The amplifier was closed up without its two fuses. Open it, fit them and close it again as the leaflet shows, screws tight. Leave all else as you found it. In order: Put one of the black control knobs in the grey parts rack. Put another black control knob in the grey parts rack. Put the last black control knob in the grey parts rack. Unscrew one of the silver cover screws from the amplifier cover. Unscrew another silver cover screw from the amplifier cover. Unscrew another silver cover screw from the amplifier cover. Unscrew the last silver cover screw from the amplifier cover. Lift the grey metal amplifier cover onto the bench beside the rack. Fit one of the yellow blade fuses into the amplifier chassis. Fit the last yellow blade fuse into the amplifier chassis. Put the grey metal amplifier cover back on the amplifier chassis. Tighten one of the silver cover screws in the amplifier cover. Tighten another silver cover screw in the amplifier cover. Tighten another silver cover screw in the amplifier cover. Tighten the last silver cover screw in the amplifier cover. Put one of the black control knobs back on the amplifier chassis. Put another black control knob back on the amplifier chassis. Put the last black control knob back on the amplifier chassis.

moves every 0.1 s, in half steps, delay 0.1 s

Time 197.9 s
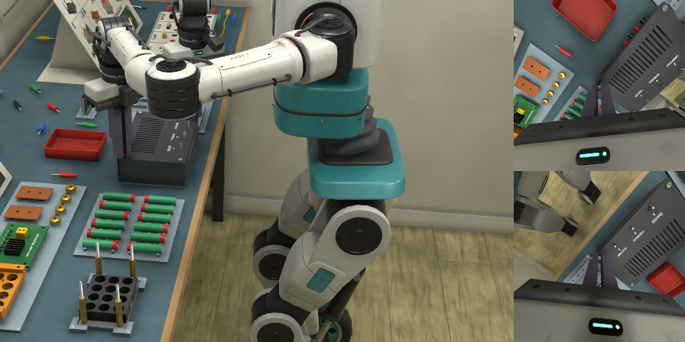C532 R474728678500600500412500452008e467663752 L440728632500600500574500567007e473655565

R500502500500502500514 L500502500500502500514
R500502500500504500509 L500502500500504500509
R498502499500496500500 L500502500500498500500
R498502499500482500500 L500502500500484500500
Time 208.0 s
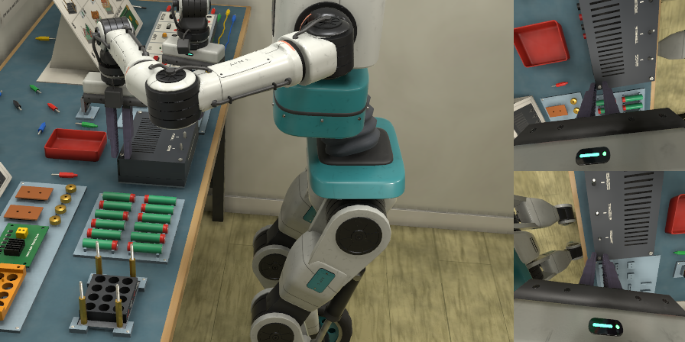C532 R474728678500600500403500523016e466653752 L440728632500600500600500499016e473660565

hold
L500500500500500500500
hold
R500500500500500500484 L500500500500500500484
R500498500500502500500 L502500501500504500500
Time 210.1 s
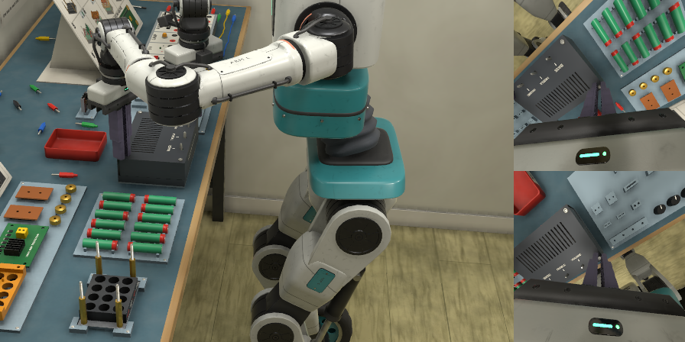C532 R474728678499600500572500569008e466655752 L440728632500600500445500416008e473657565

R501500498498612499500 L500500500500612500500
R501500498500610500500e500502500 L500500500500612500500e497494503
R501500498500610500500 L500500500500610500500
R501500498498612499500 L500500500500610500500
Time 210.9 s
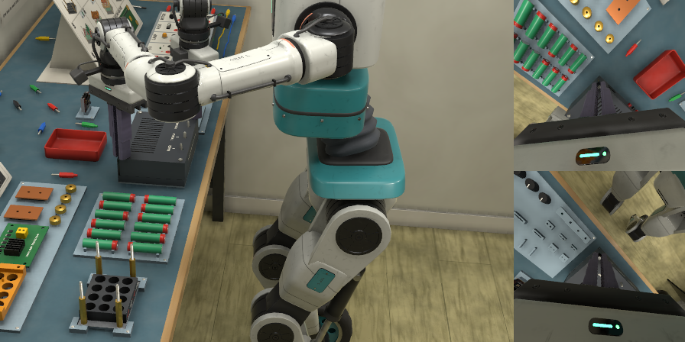C532 R474728678500600500549500413008e467658752 L440728632501600500433501574008e473656565

R498500499498612499500 L500500500500612500500
R498500499498612501500 L500500500502612501500e500494500
R498500499499612502500 L500500500500612500500
R498500499500610500500e501504498 L500500500500610500500
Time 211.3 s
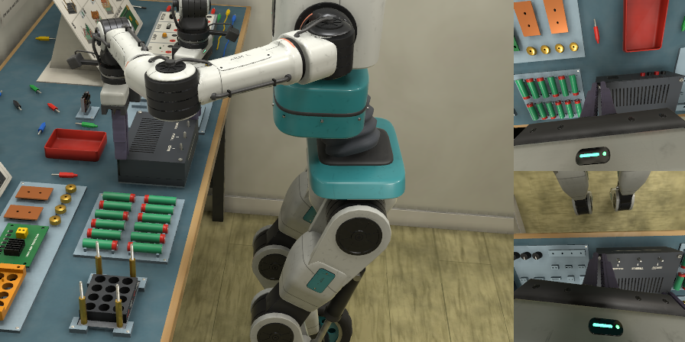C532 R474728678500600500465500406008e467661752 L440728632500600500513500599008e473655565

R498500499500602500500 L500500500500604500500
R500500500500564500500 L500500500500566500500
R500500500500522500500
hold
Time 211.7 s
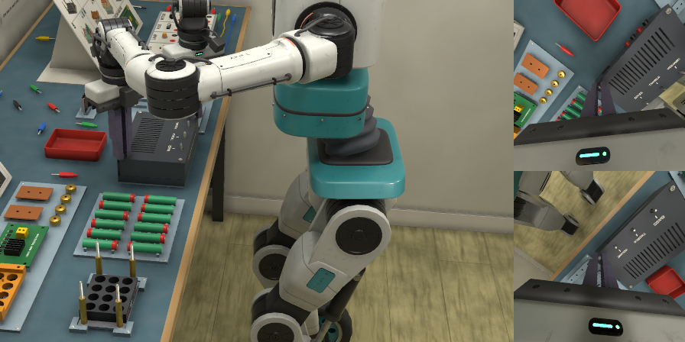C532 R474728677500600500413500450008e467662752 L440728632500600500573500568008e473655565

L500500500500500500500
R500500500500500500514 L500500500500500500515
R500500500500504500508 L500500500500502500508
L500500500500504500500
R500500500500498500500 L500500500500498500500
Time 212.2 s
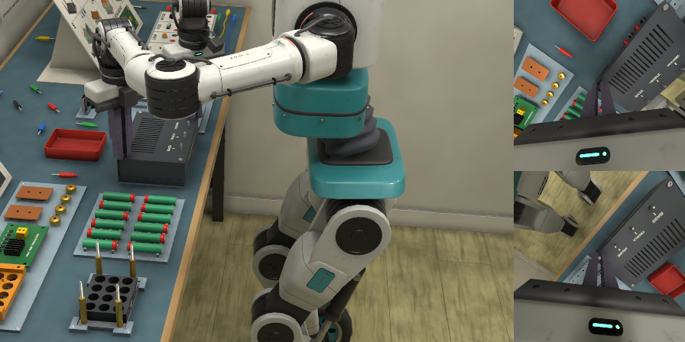C532 R474728677500600500412500453008e467662752 L440728632500600500575500566008e473655565

R500500500500484500500 L500500500500484500500
R500500500500444500500 L500500500500446500500
R500500500500406500500 L500500500500406500500e500500500
R500500500500392500500 L500500500500390500500
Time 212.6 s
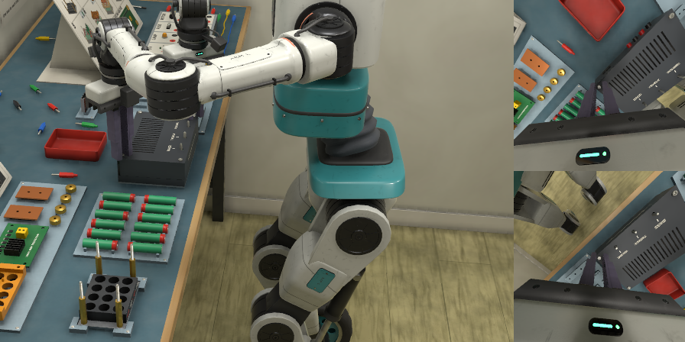C532 R474728677500600500423500436016e467662752 L440728632500600500561500579016e473656565

R500500500500388500500 L500500500500388500500
R500500500500388500500e498486499 L500500500500388500500e500498500
R500500500500388500500 L500500500500388500500
R500500500500388500500 L500500500500388500500
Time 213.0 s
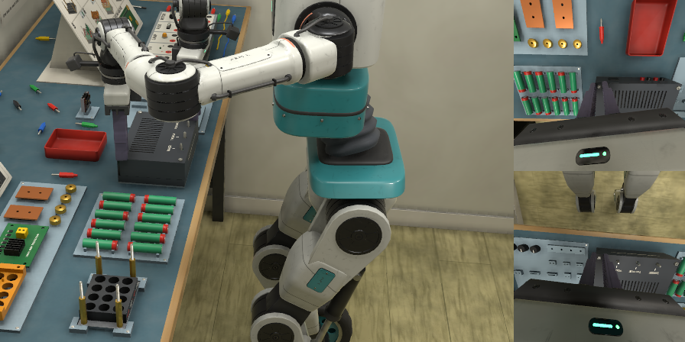C532 R474728677500600500497500400016e467660752 L440728632500600500481500598016e473656565

R500500500500388500500 L500500500500388500500
R500500500500388500500 L500500500500388500500e500500500
R499500502500388500500 L500500500500388500500
R500500500500388500500 L500500500500388500500
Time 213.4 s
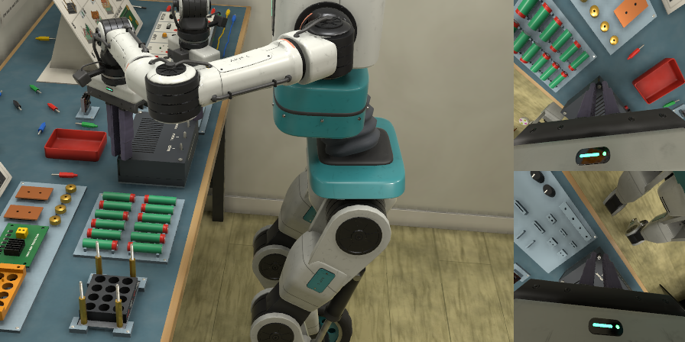C532 R474728677500600500574500433016e467658752 L440728632500600500413500549016e473656565

R500500500500388500500e499486498 L500500500501388498500e500502500
R500498500500388500500 L500500500501388498500
R500498500500388500500 L500500500500388500500
R500500500500388500500 L500500500498388499500e500500500
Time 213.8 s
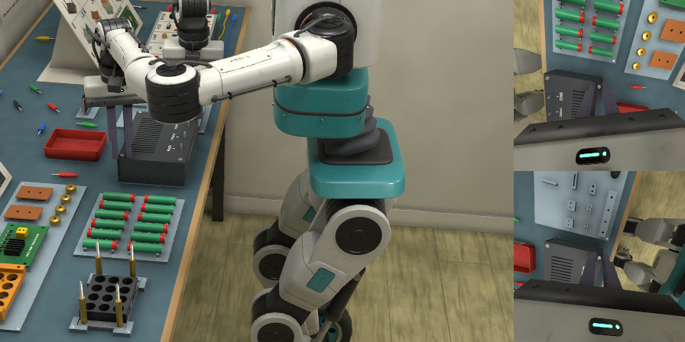C532 R474728678500600500599500512016e466656752 L440728632500600501406500465016e473657565

R500500500500388500500 L500500500498388499500
R498500499499388502500 L500500500500388500500
R500500500500388500500 L500500500500390500500e501500498
R500500500500388500500 L500500500500388500500
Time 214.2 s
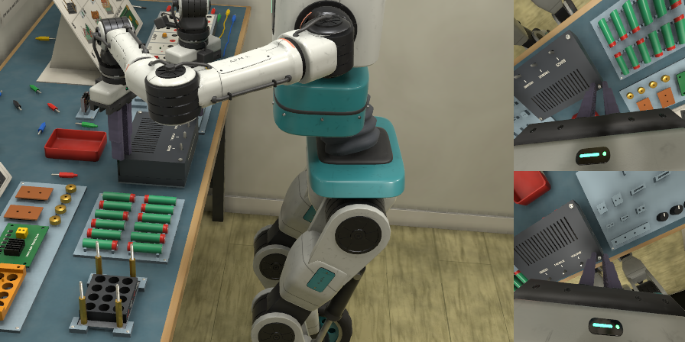C532 R474728678500600500555500584016e466655752 L440728632500600500465500406016e473658565

R500500500500388500500e499488504 L500500500500388500500
R500498500500388500500 L500500500500388500500
R500500500500388500500 L500500500500388500500e500500500
R500500500498388499500 L500500500502388501500
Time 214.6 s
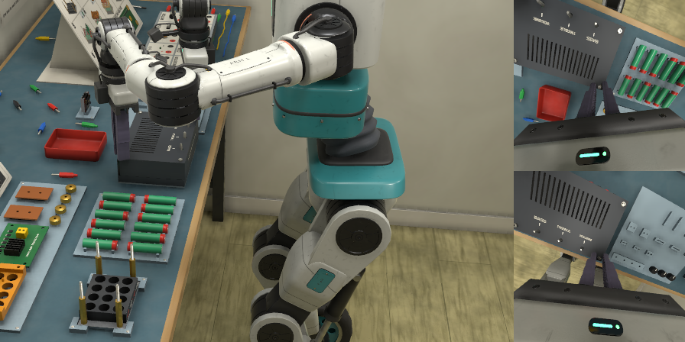C532 R474728678500600500472500596016e466653752 L440728632500600500549500413016e473659565

R500500500500388500500 L500498500502388501500
R500500500500388500500 L502500501500388500500
R500500500500396500500 L500500500500396500500e500500500
R500500500500436500500 L500500500500436500500
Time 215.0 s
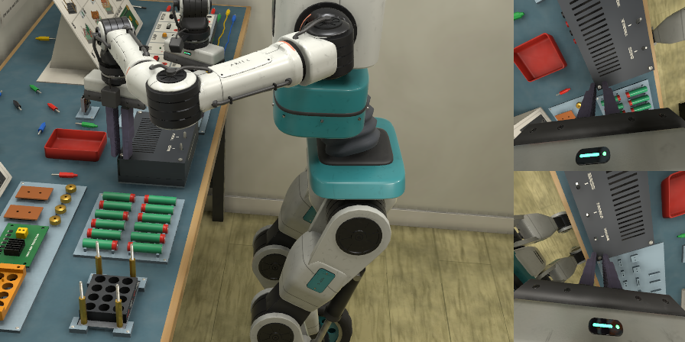C532 R474728678500600500409500541016e466653752 L440728632500600500598500480016e473660565

hold
L500500500500498500500
hold
R500500500500500500484 L500500500500500500484
R500500500500502500500 L500500500500504500500
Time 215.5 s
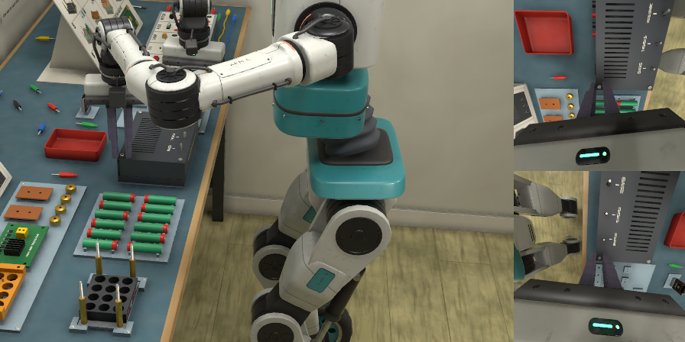C532 R474728678500600500401500514016e466653752 L440728632500600500600500509016e473659565

R500500500500506500500 L500500500500506500500
R500500500500508500500 L500500500500506500500
R500500500500514500500 L500500500500514500500
R500500500500552500500 L500500500500552500500
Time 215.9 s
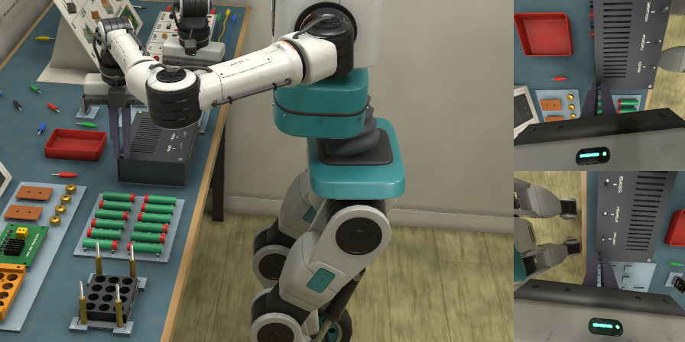C532 R474728678500600500401500517008e466653752 L440728632500600500600500506008e473659565

R500500500500592500500e500498500 L500500500500592500500
R500500500500608500500 L500500500500608500500
R501500498500610500500 L500500500500610500500
R501500498500612500500 L500500500500612500500e497490503
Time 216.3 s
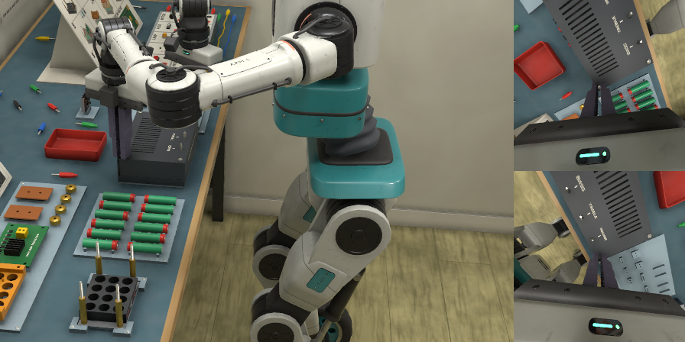C532 R474728678500600500428500569008e466653752 L440728632500600500586500448007e473659565

R501500498500612500500 L500500500500612500500
R501500498500610500500e499498502 L500500500500612500500
R501500498500610500500 L500500500500612500500
R501500498500612500500 L500500500500610500500
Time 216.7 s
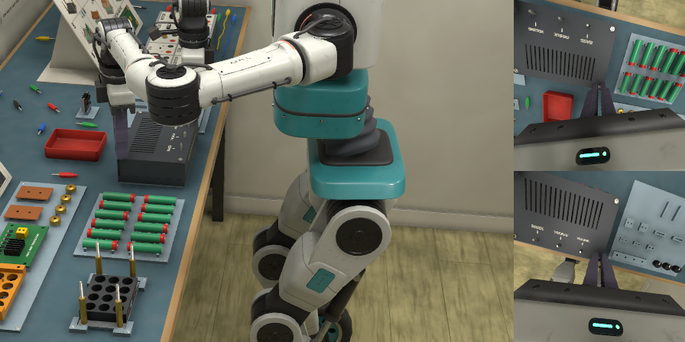C532 R474728678500600500505499600008e466654752 L440728632500600500517500401007e473658565

R501500498500612500500 L500500500500610500500
R501500498499612502500 L500500500500612500500e500494500
R501500498499612502500 L499500502500612500500
R501500498498610499500 L499500502500612500500
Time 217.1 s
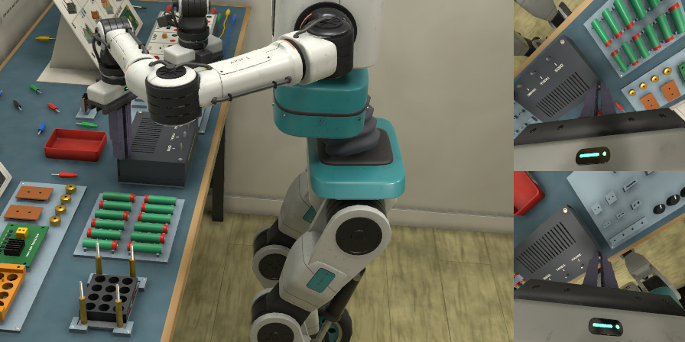C532 R474728678500600501579500561008e466655752 L440728632500600500436500423007e473657565

R501500498498610499500 L500500500500612500500
R501500498500612500500e500504500 L500500500500612500500e498492499
R500500500500612500500 L500500500502612501500
R500500500500612500500 L500502500500612500500
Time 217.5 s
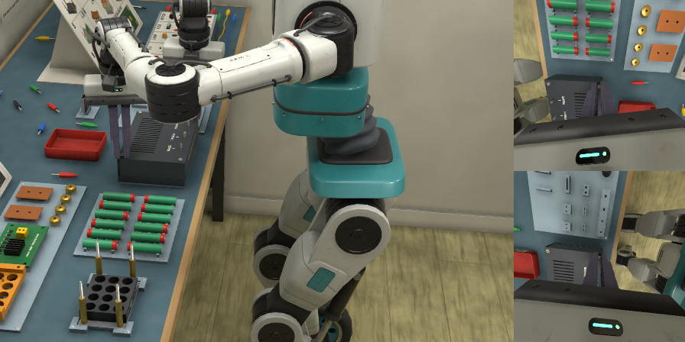C532 R474728677500600500598500480008e466657752 L440728632500600500400500498008e473656565

R500500500500612500500 L500502500500612500500
R500500500498612499500e500504500 L500502500500612500500e501494502
R500502500498614499500 L500502500500612500500
R502502499501612498500 L500502500500612500500
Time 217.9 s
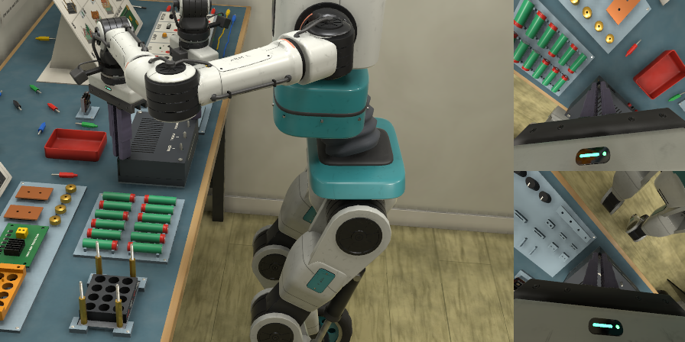C532 R474728678499600500549500413008e467658752 L440728632500600500433501574008e473656565

R502502499501612498500 L502502501502612501500
R501502498500612500500 L502502501502612501500e500492500
R499502498498612501500 L500502500500612500500
R498502499498612501500e502504501 L498502501500612500500
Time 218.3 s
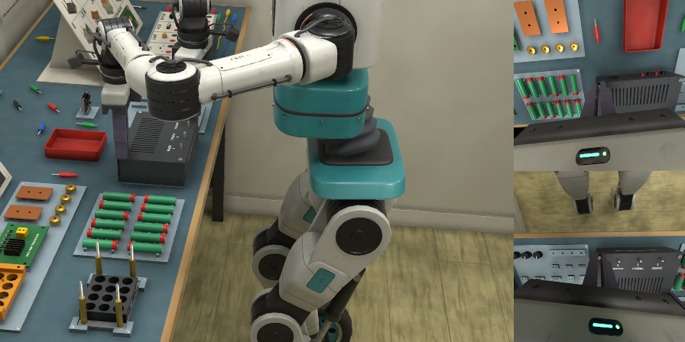C532 R474728678500600501466501406008e467660752 L440728632500600500512500599007e473655565

R498502499500606500500 L499502502500606500500
R500502500500566500500 L502502501500566500500
hold
L502502501501504498500
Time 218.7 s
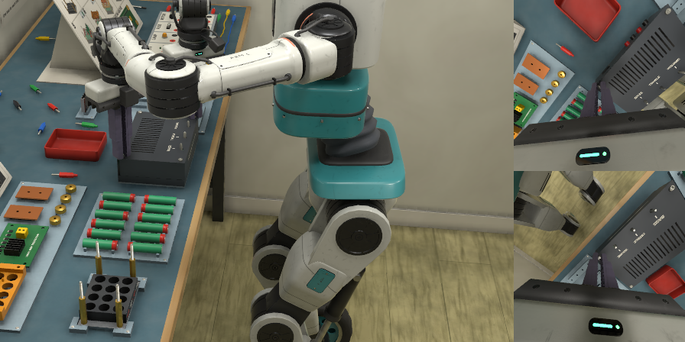C532 R474728677500600500413500451008e467662752 L440728632499600500574501568008e473655565

R498502499500500500500
hold
R498502499500500500529 L500502500500500500540
L502502501500500500540
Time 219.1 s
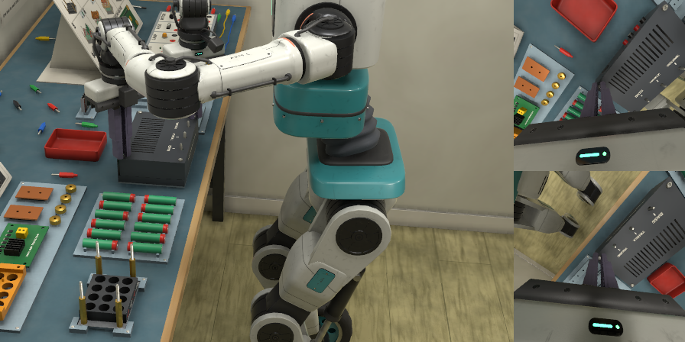C532 R474728677500600500412500452008e467662752 L440728632500600500575500566007e473655565

L502502501500498500540
L500502500501498498540
L498500499501500498525
hold
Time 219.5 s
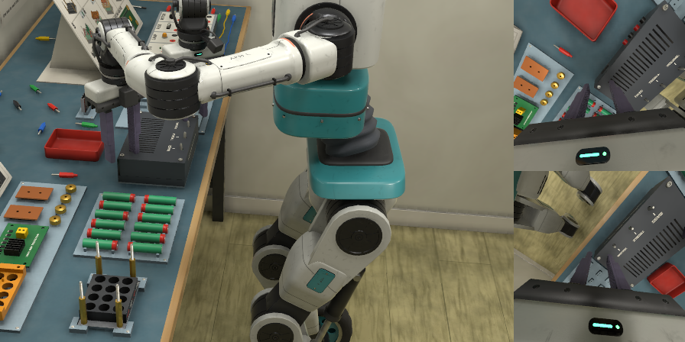C532 R474728677500600500412500452037e467662752 L440728632501600500575500567047e473655565

hold
hold
R502496501 L500496500
R502476501 L500476500
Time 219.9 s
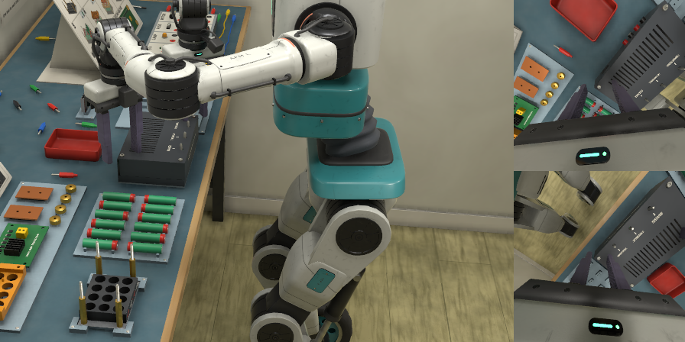C532 R474728677500600500412500452037e467662752 L440728632501600500575500567060e473655565

R499458504500496500500 L501454498499498502500
R499458520500474500500 L500436485500488500500
R502470540500448500500 L498430467500474500500
R503494559500424500500 L500446436500450500500e535470453
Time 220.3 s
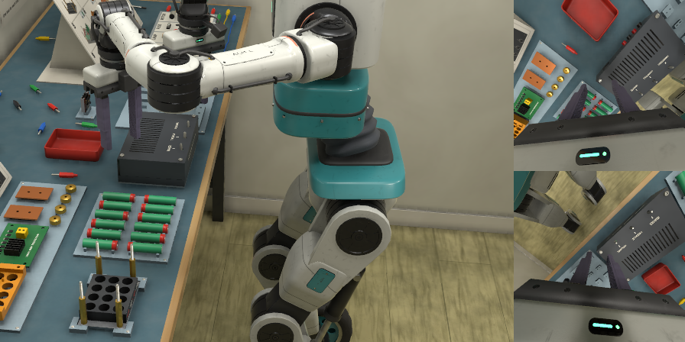C532 R474720681500600500420500440037e467658754 L440717630500600500570500571060e474651564

R503518569500406500500 L502468407500430500500
R504528573502400499500 L500480397501422498500
R503528575502400501500 L499484394499420498500
R503528577500400500500e557500573 L501484395498418499500
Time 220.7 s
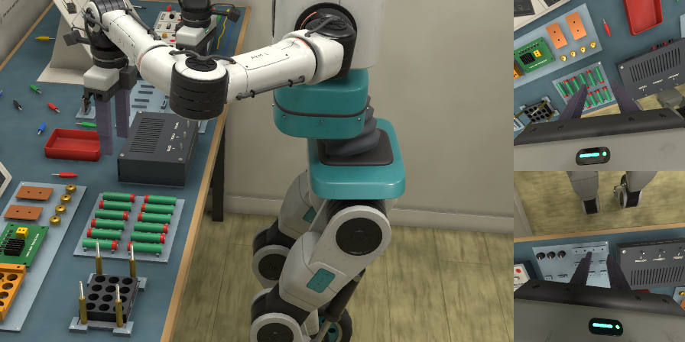C532 R474724696500600500479500402037e475659769 L440710610500600501524499597060e484648551

R503526575500400500500e559494565 L500484405498424499500
R503526575502400501500 L501490440498454499500
R503528575502400501500
R503528575502398501500 L498500499
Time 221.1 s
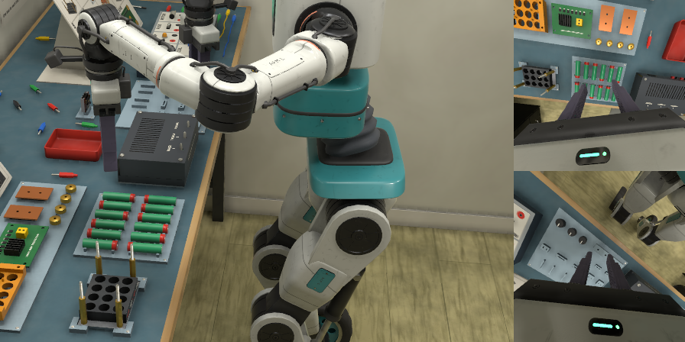C532 R475730713500600499552500415037e489659785 L440707593500600500479500598060e495647542

R502524571502406501500
R501514542502442501500 L500500500500500500500
R501504513
hold
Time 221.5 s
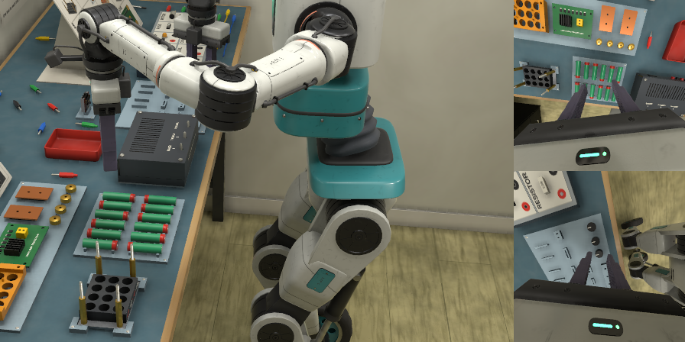C532 R475734725500600500589500455037e502659795 L440707593500600500479500598060e495647543

R500500500500500500500
hold
hold
R500520500
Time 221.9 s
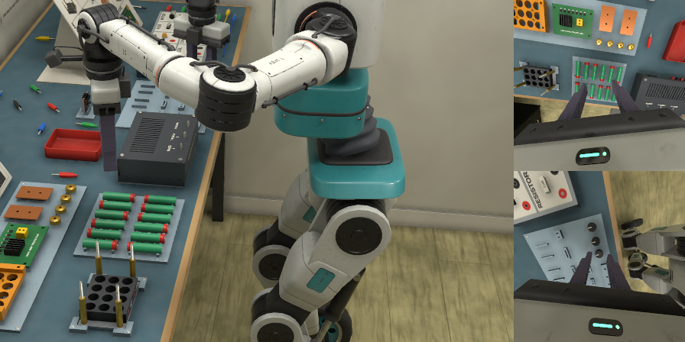C532 R475734725500600500589500455037e502659795 L440707593500600500479500598060e495647542

R499538502
R499538502
R500530500
R500518500
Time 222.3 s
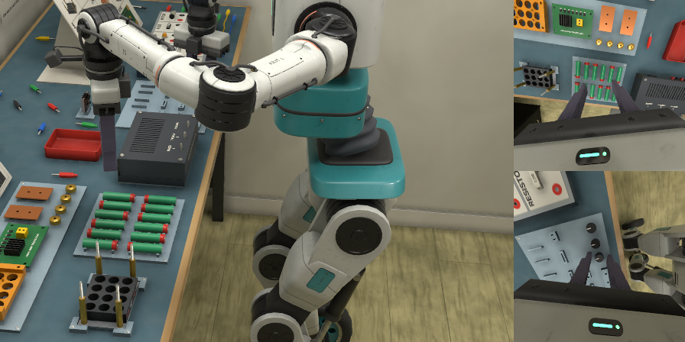C532 R475741725500600500589500455037e502662794 L440707593500600500479500598060e495647543

hold
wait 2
R498500499500500500464
hold
R500500500
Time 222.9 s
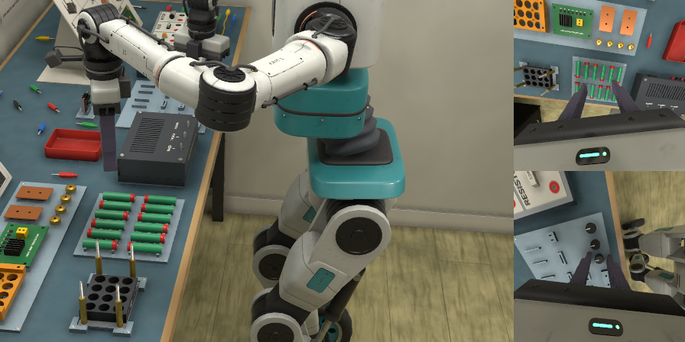C532 R475743725500600500589500455037e502663794 L440707593500600500479500598060e495647543

hold
hold
hold
hold
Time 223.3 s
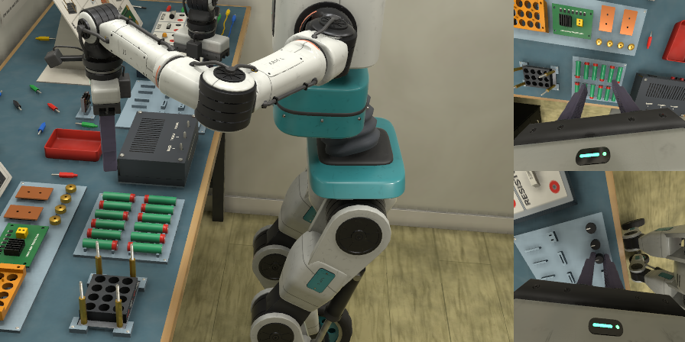C532 R475743725500600500589500455020e502663794 L440707593500600500479500598060e495647543

hold
R501482498
R501452496e498478501
R498436477e476472490
R497438441e439480463
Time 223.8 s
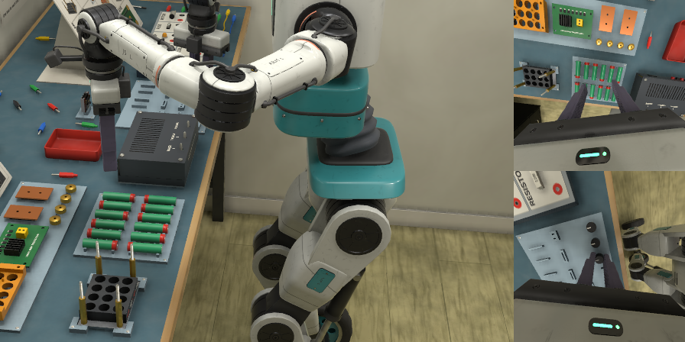C532 R475738724500600500589500455020e502660794 L440707593500600500479500598060e495647543

R494448414e411488437
R492458395e399488413
R493466386e402486400
R491468384
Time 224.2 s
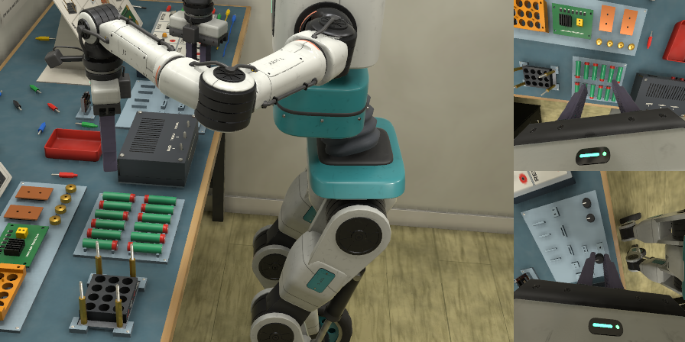C532 R474726707500600500589500455020e484657781 L440707593500600500479500598060e495647543

R491474384 L500500500
R492482382
R492490382
R492494382
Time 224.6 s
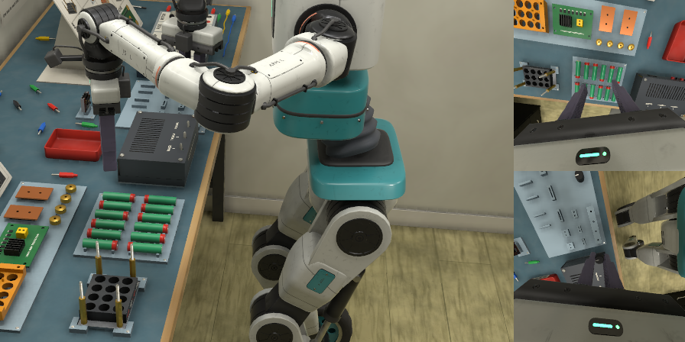C532 R473720681500600501589500455020e468654755 L440707593500600500479500598060e495648543

R490498380
R490498380498498501500
R491506392
R490518413e502502420
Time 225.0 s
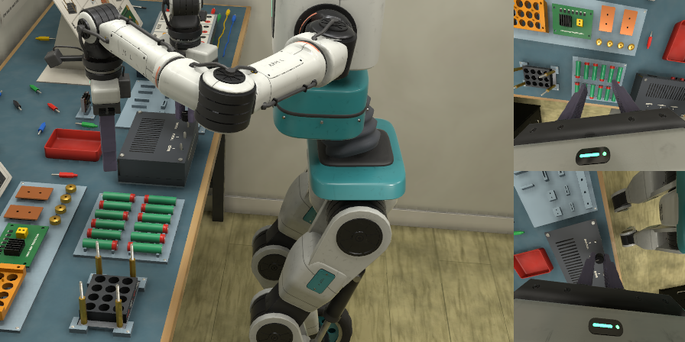C532 R471719654501600501589500455020e462654728 L440707593500600500479500598060e495648543

R492522444 Le502490499
R496512476
hold
hold
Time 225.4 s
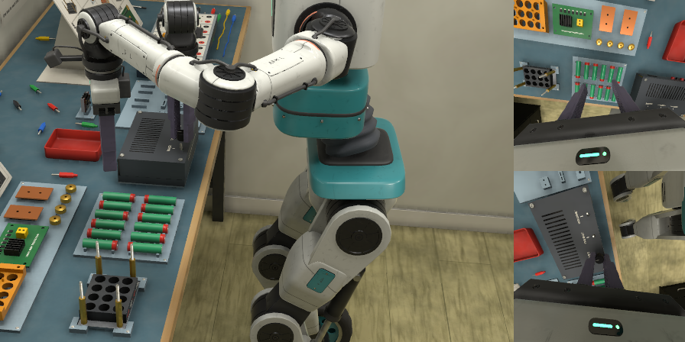C532 R470722641500600501590500455020e463654716 L440707593500600500479500598060e495646543

hold
hold
R498510501
R497520503
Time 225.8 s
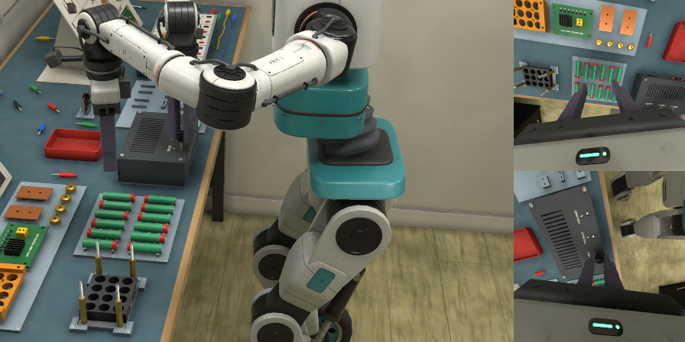C532 R470722641500600500590500456020e463654716 L440707593500600500479500598060e495647543

R499522502
R500520500
R500520500
R502518501
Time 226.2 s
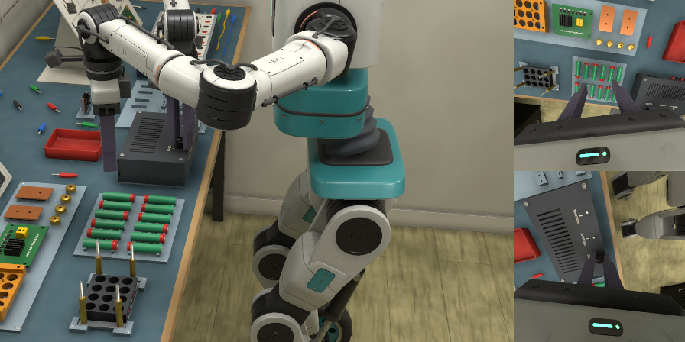C532 R470727641500600500590500456020e463656716 L440707593500600500479500598060e495647543

R502512501
R501510502
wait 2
R501504502
R501498502
hold
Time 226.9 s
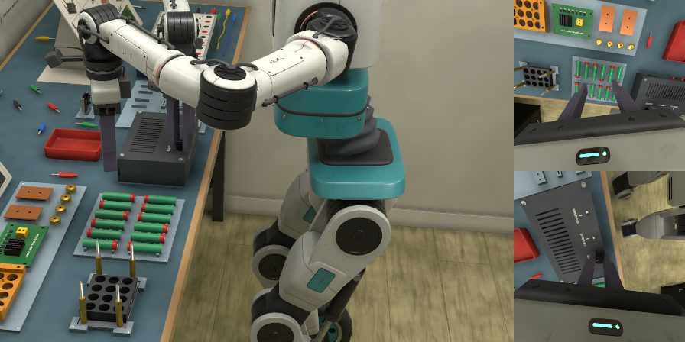C532 R470728641500600500590500456020e463657716 L440707593500600500479500598060e495647543

hold
R502496501500500500516
hold
hold
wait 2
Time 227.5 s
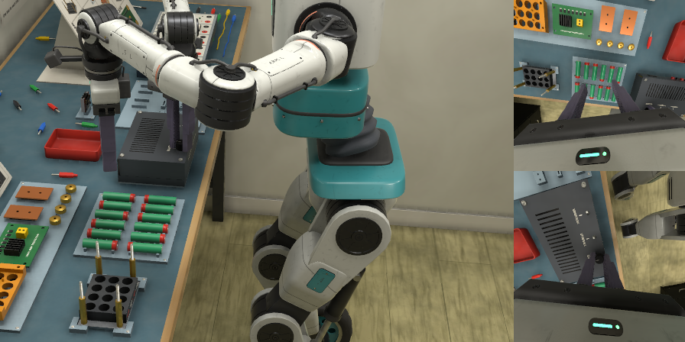C532 R470728641500600500590500456026e463657716 L440707593500600500479500598060e495647543

hold
R498496501
R499478502
R500458506
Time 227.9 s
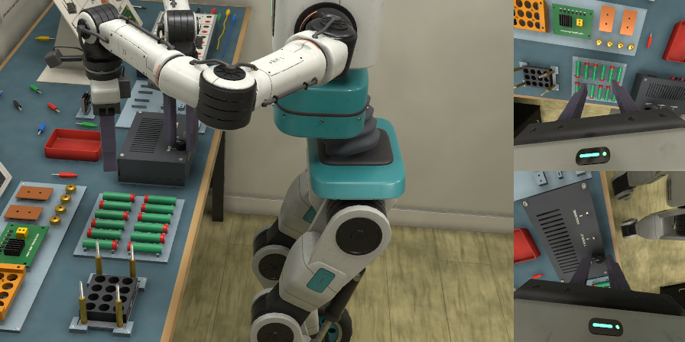C532 R470726642500600500590500456036e463657717 L440707593500600500479500598060e495647543

R502456532
R506468566
R507486593
R509502608
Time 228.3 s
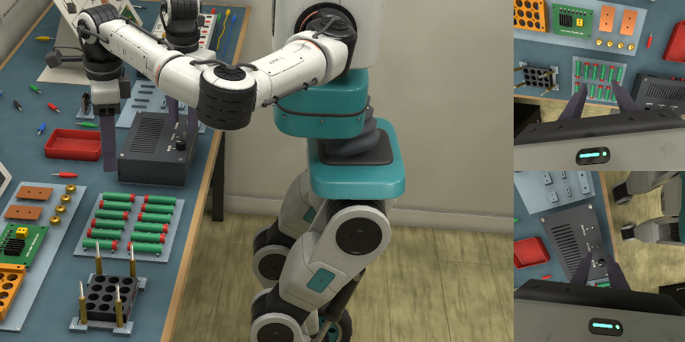C532 R470718652499600499590500456036e462653724 L440707593500600500479500598060e495647543

R510510612
R509512614
R509512614
R509514614
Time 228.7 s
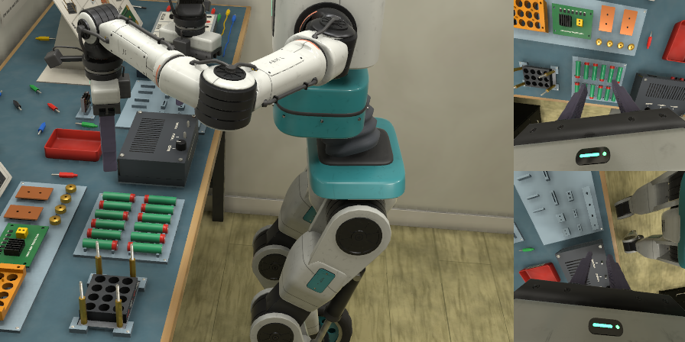C532 R472720677499600499590500456036e465655749 L440707593500600500479500598060e495647543

R509518614e558502610
R509520614e570500605
R508522612502502499500e581506602
R508524612e592508592
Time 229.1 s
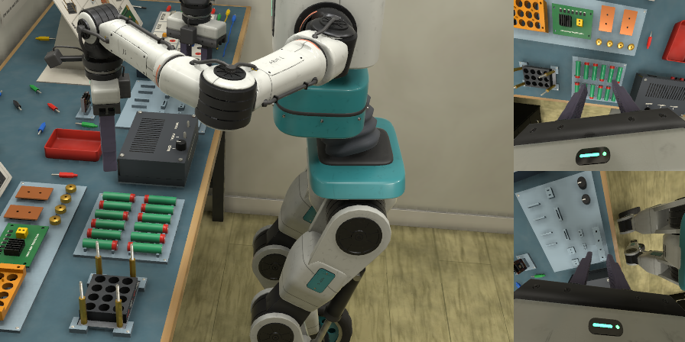C532 R474724702500600499589500455036e478656775 L440707593500600500479500598060e495647543

R510526612e602504585
R508526610e607498574
R507534593
R504538571
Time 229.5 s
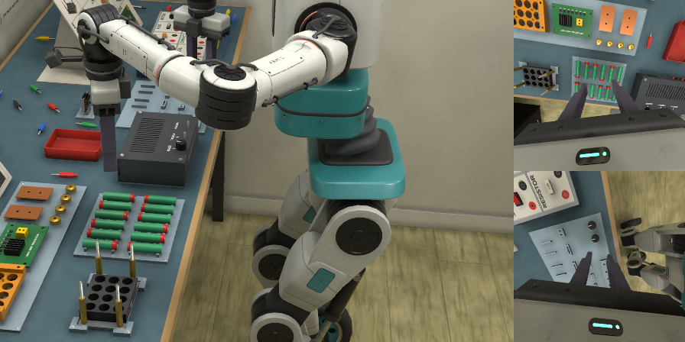C532 R475730726500600499589500455036e501657794 L440707593500600500479500598060e495647543

R504526540
R501508513
hold
R498500499
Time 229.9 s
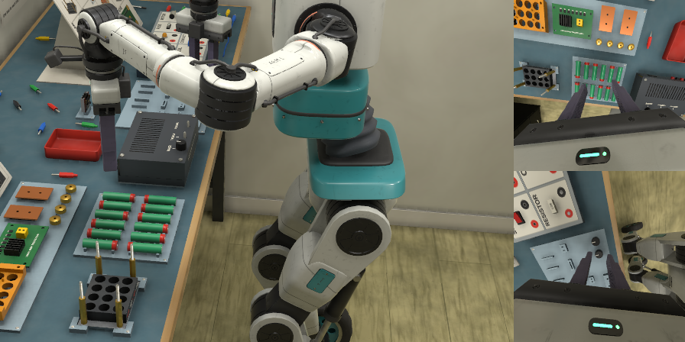C532 R476734733500600500589500455036e512657799 L440707593500600500479500598060e495647543

R500504500
R500518500
R499534502
R499538502
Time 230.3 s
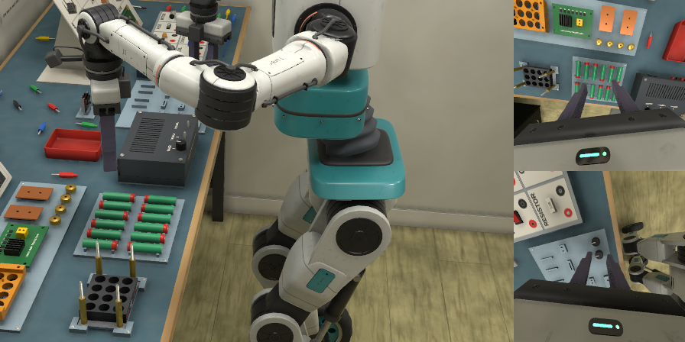C532 R476737733500600500589500455036e511658799 L440707593500600500479500598060e495647543

R500532500
R501518498
hold
R500500500
